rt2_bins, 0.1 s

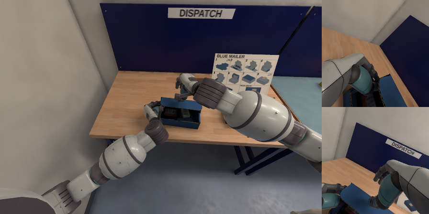R 601 -67 237, 32 18 -93, 94 8 34, 54, tips 21 21 153, 30 96 155, 5 96 155. L 621 35 116, 81 -47 -35, -42 -88 22, 4, tips 22 -44 153, 30 -67 154, 6 -71 154. Base. Camera 105 5 695, 65 3 -76, 5 -100 0

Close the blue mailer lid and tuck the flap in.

0 128 131 123 125 127 130 136 128 128 128 128 128 128 128 128 128 128 128 128 128 128 128 255 128 128 128 128 128 128 128 128 128 128 128 128
